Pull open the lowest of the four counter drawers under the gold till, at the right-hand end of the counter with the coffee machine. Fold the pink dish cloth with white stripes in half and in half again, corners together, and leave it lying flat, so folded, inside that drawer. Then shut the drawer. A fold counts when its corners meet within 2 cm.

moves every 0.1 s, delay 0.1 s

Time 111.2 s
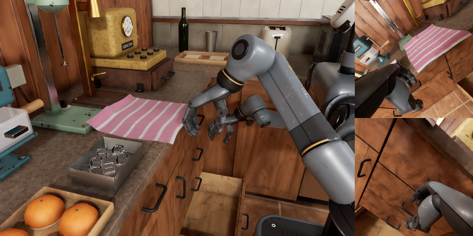C527 R542650488488599504405487530042t517517624i526576624m506576624r485576621e639645522 L519584396508600497595491470042t517482624i526424624m506424625r485424621e575582322

R484472469498499494500e445500480 L499500501
R488464476497500494500e448496478 L498500501
R493460482497500493500 L498500501
R496463487498499495500e457486491 L498500501
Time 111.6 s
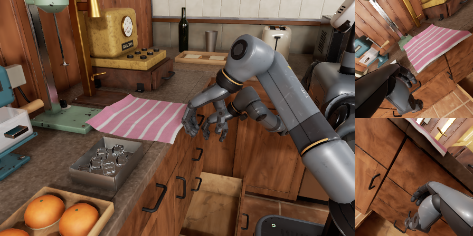C527 R537637478496600501405496529042t517517624i526576624m506576624r485576621e616644512 L519584396508600497595491470042t517482624i526424624m506424625r485424621e575581322

R497470491499499496500e456464538 L498499500
R497474494499500496500e454439569 L498499501
R498473496499501496500e460431559 L498500502
R498464493498500495500e463428540 L498500501
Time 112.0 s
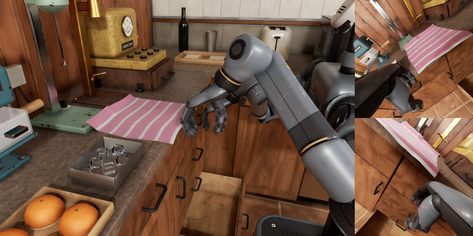C527 R535623474504600500404504529042t517517624i526576624m506576624r485576621e597622532 L517584397508600497595491470042t517482624i526424624m506424625r485424621e575581322

R498454489497500493500e465426525 L497500500
R496450489497500493500e470431512 L495500502
R492451491497500494500e477439503 L492500505
R486455494498500495500e484443501 L487500509
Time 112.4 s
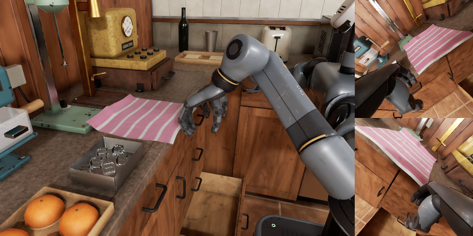C527 R534605470512599497405512529042t517517624i526576624m506576624r485576621e584592538 L516584398508600497595491470042t517482624i526424624m506424625r485424621e574578322

R479459497499500497500e489443499 L481500514
R472468501 L474501518501501501500
R467476505500501502500 L466502520
R463487508500501504500e504459502 L460503523501501502500
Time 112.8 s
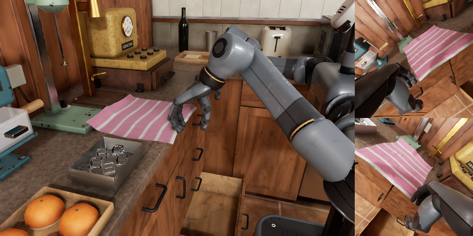C527 R524588469516599496406516529042t517517624i526576624m506576624r485576621e579575536 L506585404508600497595492470042t517482624i526424624m506424625r485424621e567571326

R461495510501501506500e508454505 L457504525501502503500
R460498513502502507500e502478499 L457504526501502504500
R460502513502502507500e495497493 L457504525501502504500
R460505512501502506500 L457506524501502503500
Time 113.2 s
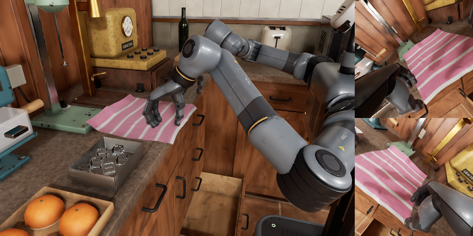C527 R504586474507600499406507532042t517517624i526576624m506576624r485576621e580563535 L485586415504600499594496467042t517482624i526424624m506424625r485424621e552577339

R462506510501501505500 L460507522501501503500
R464508508501501504500 L464507520501501502500
R467509506501501503500 L468507517501501502500
R471509505 L472508515
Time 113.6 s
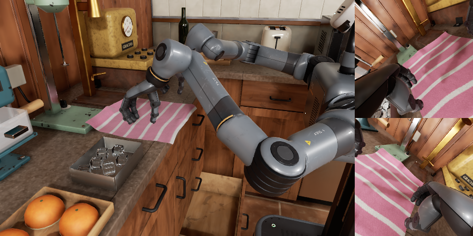C527 R490588478502600500406502534042t517517624i526576624m506576624r485576621e576564530 L471589423502600500594498466042t517482624i526424624m506424625r485424621e543579352

R476508504 L478508512
R484506502 L485506508
R491503501 L491503505
R496501500
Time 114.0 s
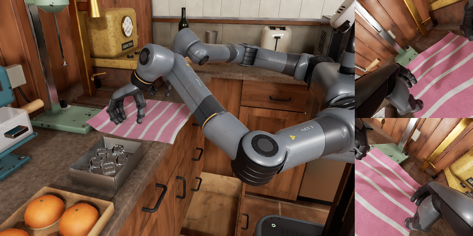C527 R480591480502600500406501534042t517517624i526576624m506576624r485576621e574565526 L461592428501600500594499466042t517482624i526424624m506424625r485424621e540580358

L500500501
hold
hold
R499505501500499500500 L502505499500499500500
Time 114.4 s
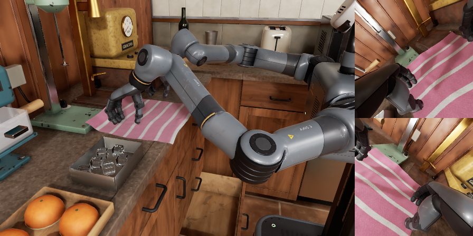C527 R480591479501600500406501534042t517517624i526576624m506576624r485576621e574565525 L461592428501600500594499466042t517482624i526424624m506424625r485424621e540580358

R497511501500497500500 L503510498500498500500
R496515501500497500500 L504515497500497500500
R496517501500497500500 L504517498500497500500
R498516501 L503516498500498500500
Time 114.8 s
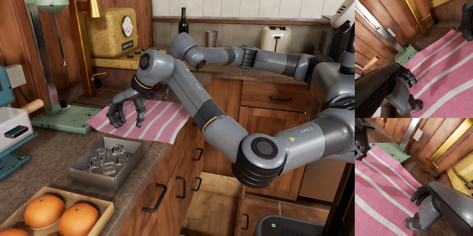C527 R479596480501600500405501531042t517517624i526576624m506576624r485576621e574569526 L463597427501600500595499469042t517482624i526424624m506424625r485424621e541583355

R500512501 L502511499500499500500
R500508500 L501510499
R499509500 L500512500
hold
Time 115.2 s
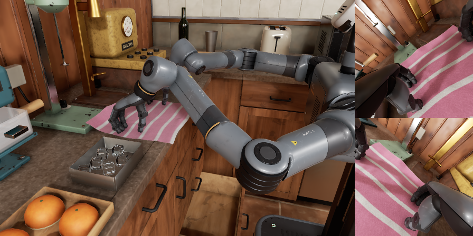C527 R479600480500600500404500529041t517519623i526576624m506576624r485576621e574570526 L464599427500600500595500470040t517480623i526424624m506424624r485424621e541584355

L498512500t500503500
Rt500498500 Lt500504500
Li500500501
Ri500500501m500500501 Li500500501
R499507501 L499509500t501504501
R499505501t500501500i500498500m500498500r500497500 L499506500t500500501i500503500m500502500r500503500
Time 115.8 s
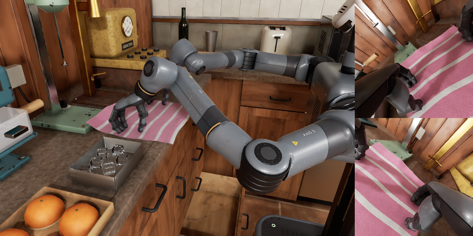C527 R479600480500600500404500530041t517518623i526576625m506576624r485576621e574570527 L463599427499600501595501470041t517481623i526425625m506424624r485424621e542584355

Rt500504500i499494500m500495500r500495500 L499505500t500496500i499505500m500505500r500505500
Rm500495500r500495500 Li499506500r500505500
R499505500t500504500i499495500m500495500r500495500 Lt500495500i499506500m500505500r500505500
Rt500504500i499494500m500495500r500495500 Lt500496500i499506500m500505500r500505500
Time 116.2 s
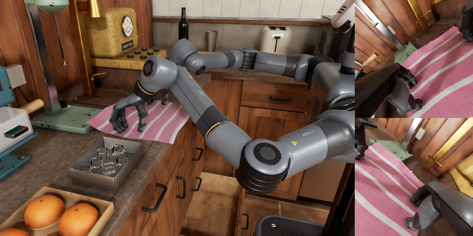C527 R478600480500600500404500529035t517520623i526572625m506572625r485571621e574570527 L463599427500600501595500470035t517479623i526428625m506429624r485429621e541584355

R500505500i499494500m500495500r500495500 Lt500496500i499507499m500505500r500505500
Rt500504500i499493500m500495500r500495500 Lt500496500i499507499m500505500r500505500
Rt500504500i499493499m500495500r500495500 Lt500496500i499506500m500505500r500505500
Rt500504500i499493499m500495500r500495500 Lt500496500i500504500m500505500r500505500
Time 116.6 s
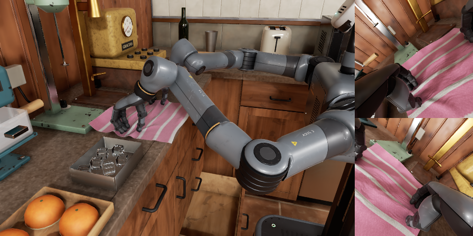C527 R478600480500600500404500529024t516524623i525565625m506565625r486564621e574570527 L464599427500600501595500470023t517475624i525436625m506436624r486436621e541584355

Rt500504500i499494500m500495500r500495500 Lt500495500i500505500m500505500r500505500
Rt500505500i500495500m500495500r500495500 Lt500495500i499505500m500505500r500505500
Rt500505500i500495500m500495500r500495500 Lt500494500i500505500m500505500r500505500
Rt500505500i499494500m500495500r500495500 Lt500493500i499505500m500505500r500505500
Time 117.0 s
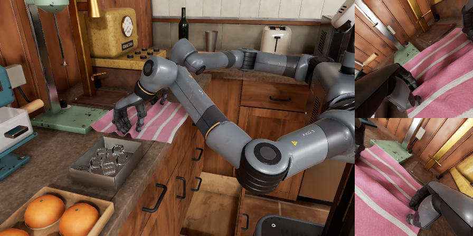C527 R479600480500600500404500529013t516528624i525558625m506558625r486558621e574570526 L464599427500600501595500470013t517471624i525441625m506442625r486442621e541584355

Rt501505500i499494500m500495500r500495500 Lt500493500i499506500m500505500r500505500
Rt501506500i499494500m500495500r500495500 Lt500492499i499506500m500505500r500505500
Rt500505500i499493499m500494500r500495500 Lt500491499i499506500m500505500r500506500
Rt500505500m500494500r500494500 Lt500491499i499507499m500505500r500506500
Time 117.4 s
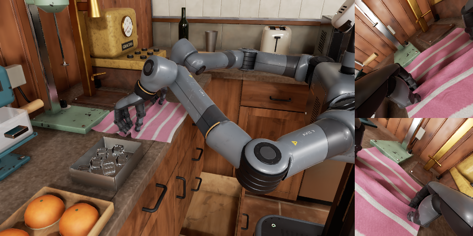C527 R479600480500600500404500529001t517534624i524552625m506552625r487552621e574570526 L464599427501600500595500470001t516465624i524447625m506448625r487448621e541584355

Rt500506500 Lt501493500m500505500
Rt500507500i500497499 Lt501491498i500506498m500502499
Rt501515495i499491496m500495497 Lt503477491i499514494m500507496
Rt503528488i499482492m500490495 Lt505464483i498522490m500511494
